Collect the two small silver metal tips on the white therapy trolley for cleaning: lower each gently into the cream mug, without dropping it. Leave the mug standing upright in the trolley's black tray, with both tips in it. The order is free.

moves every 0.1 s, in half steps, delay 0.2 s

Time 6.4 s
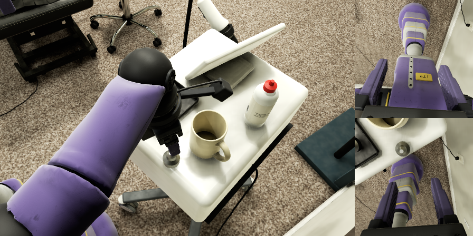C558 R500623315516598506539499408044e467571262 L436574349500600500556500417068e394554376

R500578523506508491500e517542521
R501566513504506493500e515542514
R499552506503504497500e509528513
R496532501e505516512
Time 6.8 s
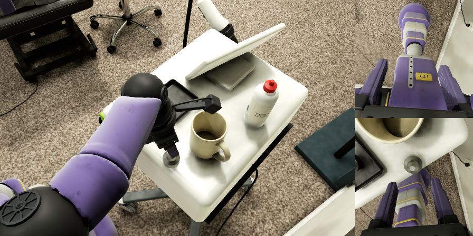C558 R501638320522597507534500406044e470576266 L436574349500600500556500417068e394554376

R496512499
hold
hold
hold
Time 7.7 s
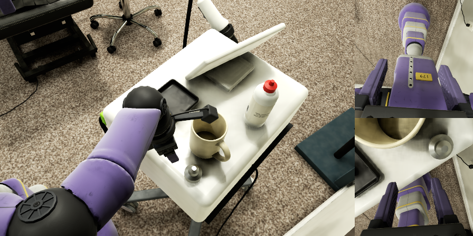C558 R501644321522597508533501405044e471580267 L436574349500600500556500417068e394554375

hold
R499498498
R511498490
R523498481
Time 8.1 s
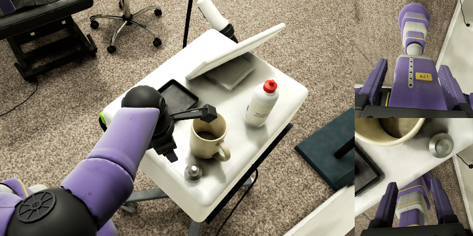C558 R500644321523597508533500405044e471580266 L436574349500600500556500417068e394554375

R534498473
R539500469
R535500470
R525500475
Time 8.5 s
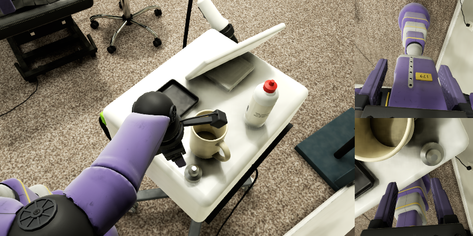C558 R506644317522597508533501405044e471581265 L436574349500600500556500417068e394554376

R512500486
hold
hold
R496496501
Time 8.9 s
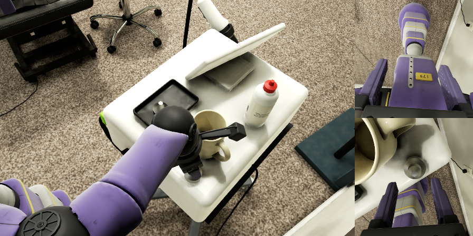C558 R512645312522597508533501405044e471583263 L436574349500600500556500417068e394554376

hold
hold
R498520500
R500542500
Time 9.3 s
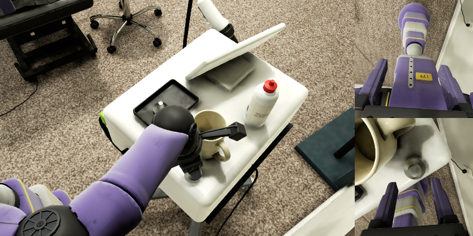C558 R512644312522597508533500405044e471583263 L436574349500600500556500417068e394554376

R500542502
R498532501
R496518501
hold
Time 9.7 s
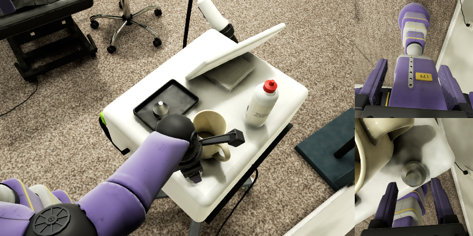C558 R513651312522597508532500405044e472586265 L436574349500600500556500417068e394554376

R494498499
R494498499500500500460
R496498499500500500460
R496498499500500500460
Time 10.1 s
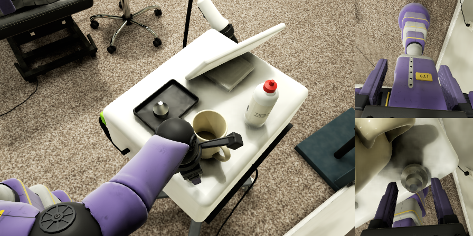C558 R513654312522597508533501405044e472587265 L436574349500600500556500417068e394554376

R496498501
R496498501499500498472
hold
R496498499500500500500
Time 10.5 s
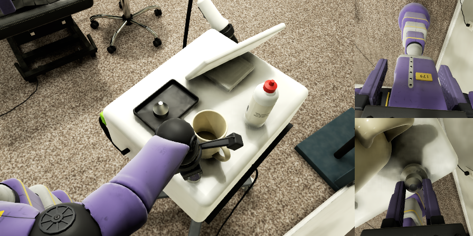C558 R513654312522597508532500405021e472587265 L436574349500600500556500417068e394554376

hold
hold
hold
hold
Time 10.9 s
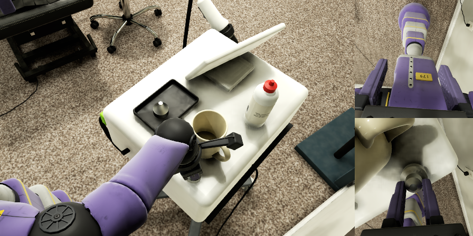C558 R513654312523597508533500405021e472588265 L436574349500600500556500417068e394554376

R496474501
R496450499
R496430501
R495420503
R499420506
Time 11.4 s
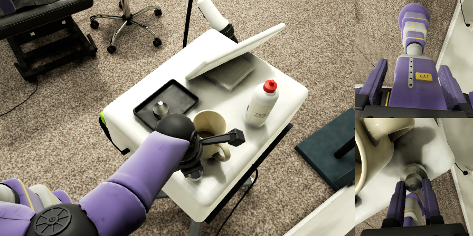C558 R513649312523597508533500405021e471585264 L436574349500600500556500417068e394554376

R501426513e497470522
R505438528
R510450544
R516470558
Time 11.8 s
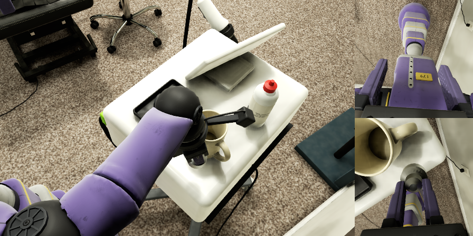C558 R514631314523597508533500405021e470577266 L436574349500600500556500417068e394554376

R521490563
R515506553
R505514536
R500510516
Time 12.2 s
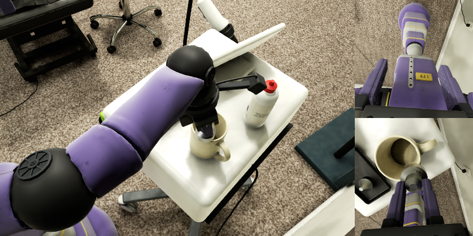C558 R518625325522597508532500405021e470578279 L436574349500600500556500417068e394554376

hold
hold
hold
hold
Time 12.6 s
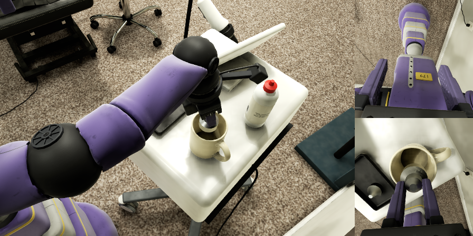C558 R520628331523597508533500405021e470580285 L436574349500600500556500417068e394554375

hold
hold
R492498498
hold
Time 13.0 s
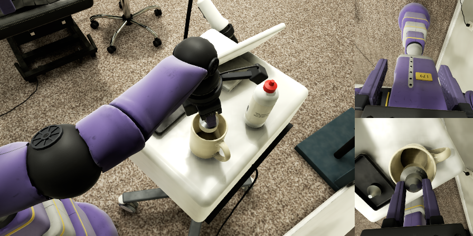C558 R520628331523597508533500405021e470580285 L436574349500600500556500417068e394554375

hold
hold
R500516502
R505536505
R508550508
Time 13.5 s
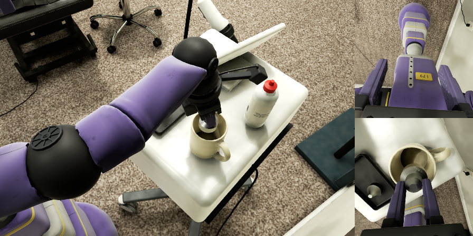C558 R519628330523597508533500405021e470580285 L436574349500600500556500417068e394554375

R509556506
R505558503
R500554502
R496544499
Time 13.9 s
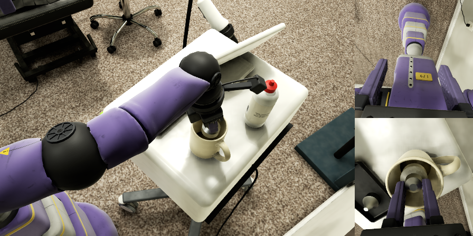C558 R523640332522597508533500405021e470589291 L436574349500600500556500417068e394554375

R494532499
R492520498
R490512498500500500514
R491504496500500500506
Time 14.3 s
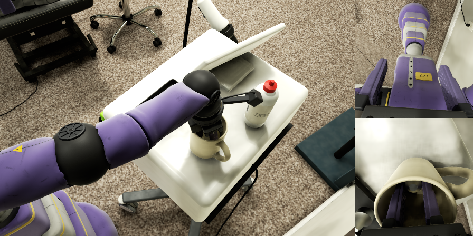C558 R524649333523597508532500405021e469594294 L436574349500600500556500417068e394554375

hold
hold
hold
hold
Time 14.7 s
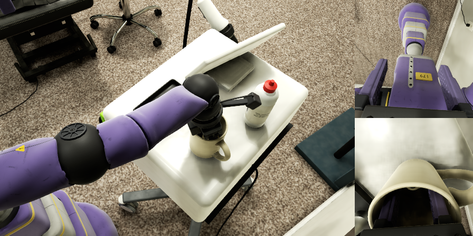C558 R524651333522597508533500405027e469595294 L436574349500600500556500417068e394554375

hold
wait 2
R493474496
R495448497
R492428498
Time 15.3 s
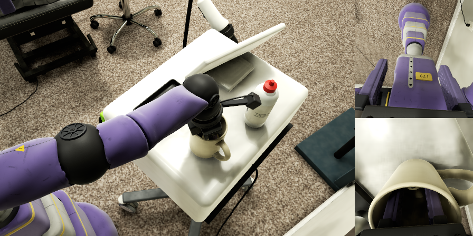C558 R524649333523597508533500405027e469594294 L436574349500600500556500417068e394554375

R487418501
R476428506
R461450515500500502528
R445482529
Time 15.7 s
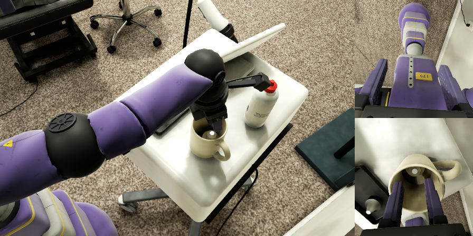C558 R524634334523597508533500405027e469588294 L436574349500600500556500417068e394554375

R429512544500500502500
R420528554499500504500e491494520
R417532559499500506500
R422530556
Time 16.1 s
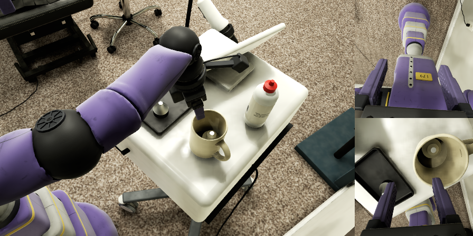C558 R510633343521598507533500405055e468581293 L436574349500600500556500417068e394554375

R432530547499500504500
R453536531
R473538516
R487524503
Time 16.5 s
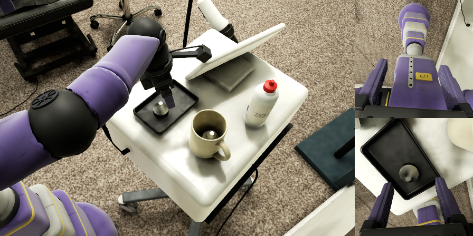C558 R497640353519598506532500405055e466582298 L436574349500600500556500417068e394554375

hold
hold
R497498497
hold
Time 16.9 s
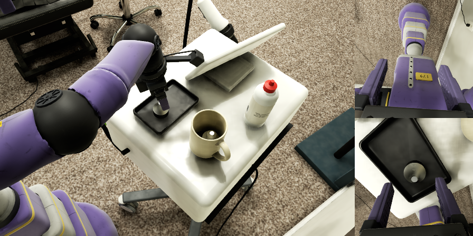C558 R495644354518598506532500405055e465585300 L436574349500600500556500417068e394554375

R497502497
R496516499
R496534499
R496546499
R496548499
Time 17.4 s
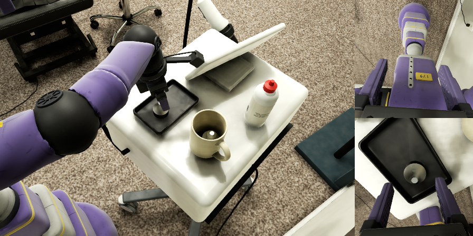C558 R495646355518598506533500405055e465586300 L436574349500600500556500417068e394554376

R494540499
R495528497
R497514497
hold
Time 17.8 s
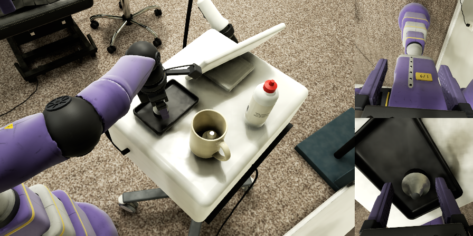C558 R495657355518598506532500405055e465592302 L436574349500600500556500417068e394554375

hold
R495498495500500500460
R495498495500500500460
R497498497500500500460
R497498497500500500460
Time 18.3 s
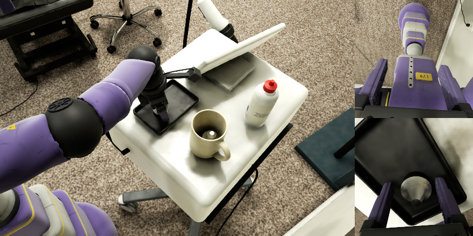C558 R495658355518598506533500405055e465593302 L436574349500600500556500417068e394554376

R497498497500500500461
hold
hold
R495498497
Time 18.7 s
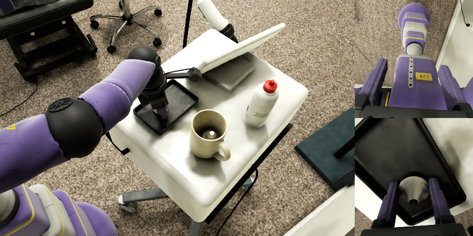C558 R495658355518598506533500405038e465593303 L436574349500600500556500417068e394554375

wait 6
R497498495
R498496493
hold
hold
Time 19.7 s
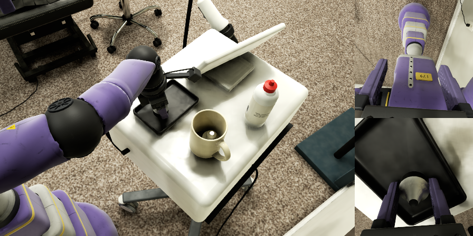C558 R495658355518598506533500405038e465593303 L436574349500600500556500417068e394554376

hold
R497478497
R497458497
R504442493
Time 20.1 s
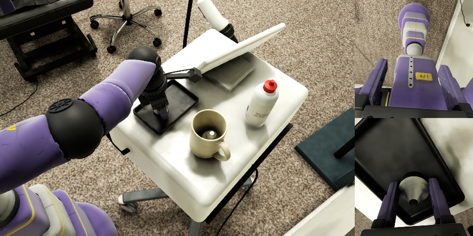C558 R495658355518598506533500405038e465593302 L436574349500600500556500417068e394554376

R514434485
R523436473
R534442465
R541452459
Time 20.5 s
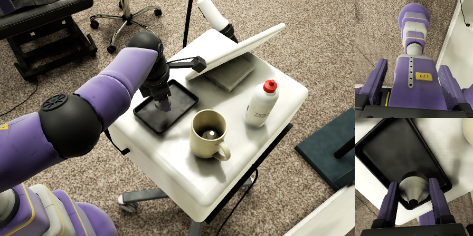C558 R498645353518598506533500405038e466585298 L436574349500600500556500417068e394554376

R547460454
R555464448
R557466444
R555470446
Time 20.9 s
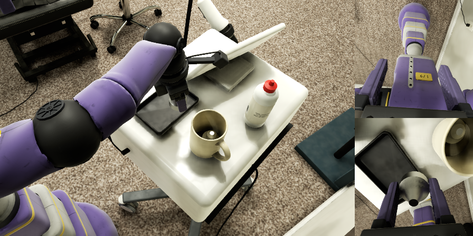C558 R507636346518598506533500405038e467583295 L436574349500600500556500417068e394554376

R547478452
R529502466
R511520480
R499516487
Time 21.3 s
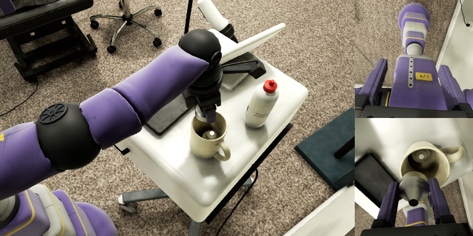C558 R520629335517598507533501406038e467585296 L436574349500600500556500417068e394554376

hold
hold
hold
hold
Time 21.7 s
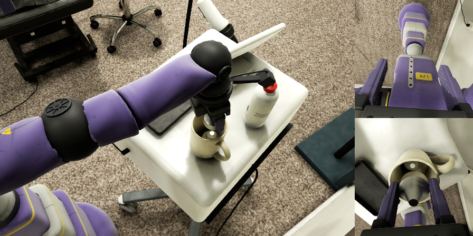C558 R524632332518598506533500405038e466588300 L436574349500600500556500417068e394554376

hold
R486518497
R484536498
R484538496
R489532493
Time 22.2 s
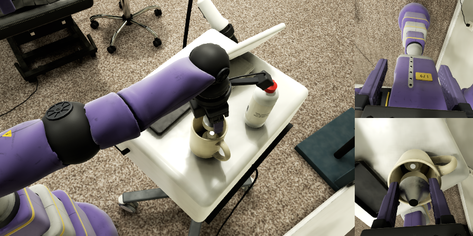C558 R523635333518598506532500405038e467589299 L436574349500600500556500417068e394554376

R491516494
hold
R488498497
hold
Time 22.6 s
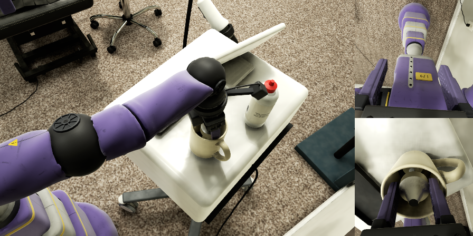C558 R523641332518598506533500405038e468591296 L436574349500600500556500417068e394554376

hold
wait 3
R491502496
R491504496
R490506498
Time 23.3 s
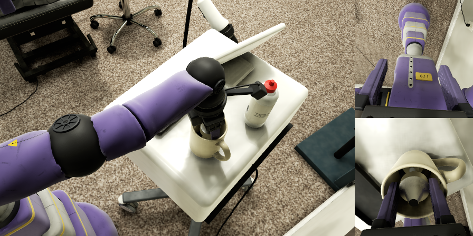C558 R523641332518598506533500405038e468591295 L436574349500600500556500417068e394554376

R490508498
R491508496
R491506496
R489506495
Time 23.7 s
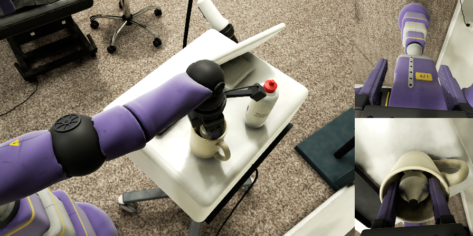C558 R523643333518598506533500405038e468592296 L436574349500600500556500417068e394554376

R489508495
R491508496
R490508498
R490506498
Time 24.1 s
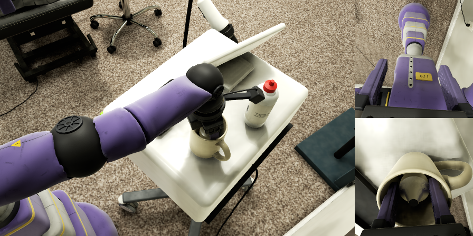C558 R523645332518598506533500405038e468593296 L436574349500600500556500417068e394554375

R489506495
R489508495
R489498495
hold
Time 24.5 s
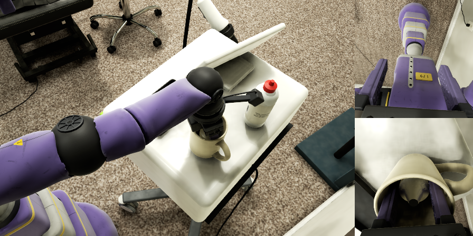C558 R523647333518598506532500405038e468595297 L436574349500600500556500417068e394554376

hold
hold
hold
hold
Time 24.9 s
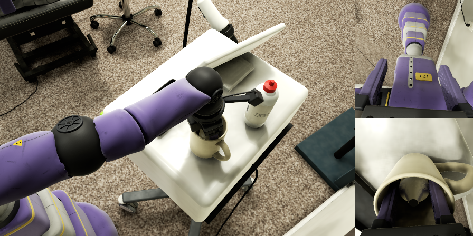C558 R523647333518598506533500405038e468595297 L436574349500600500556500417068e394554376

R491498496500500500515
R491498496500500500504
hold
hold
R489498495500500500490
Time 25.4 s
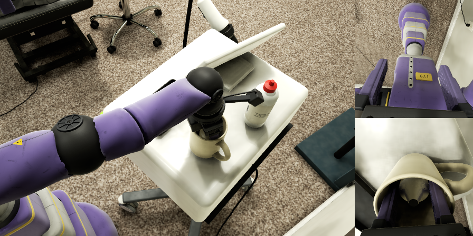C558 R523647333518598506533500405039e467595298 L436574349500600500556500417068e394554375

R489498495500500500490
R491496496500500498503
hold
R489498495
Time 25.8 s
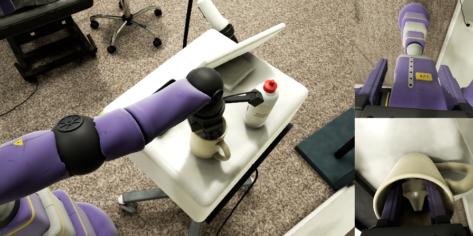C558 R523647333517598506533500405031e467595297 L436574349500600500556500417068e394554375

hold
hold
hold
hold
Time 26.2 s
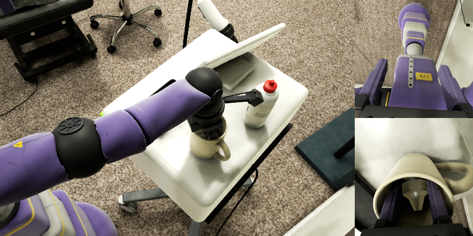C558 R523647332518598506533500405034e468594296 L436574349500600500556500417068e394554376

R490476498
R490454498500500500492
R490444499
R487444501500500498500
R482458514501500496500
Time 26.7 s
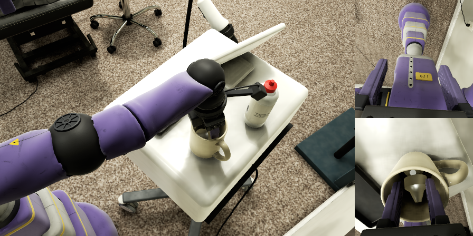C558 R523641333518598506533500405026e468592296 L436574349500600500556500417068e394554376

R475474525501500494500
R472488530501500494500
R474496529501500494500
R482498516
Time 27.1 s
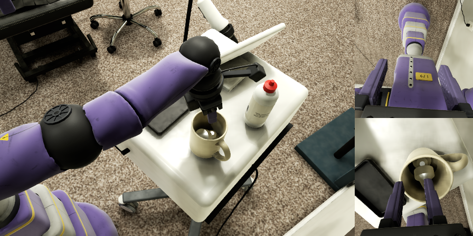C558 R520633337521597507533500405026e467587296 L436574349500600500556500417068e394554376

hold
hold
R493500496
hold
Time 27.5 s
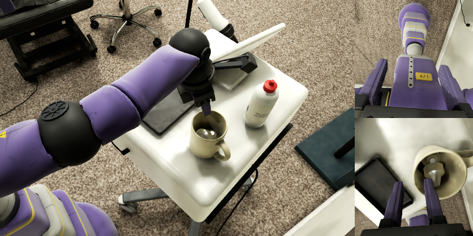C558 R518633341523597508532500405026e467586297 L436574349500600500556500417068e394554375

hold
R493512496
R493528496
R493536494
R493536494
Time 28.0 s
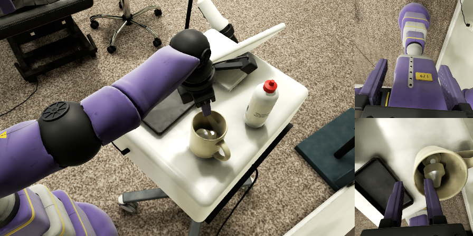C558 R518634341523597508533500405026e467586297 L436574349500600500556500417068e394554376

R493530494
R493524494
R493510496
hold
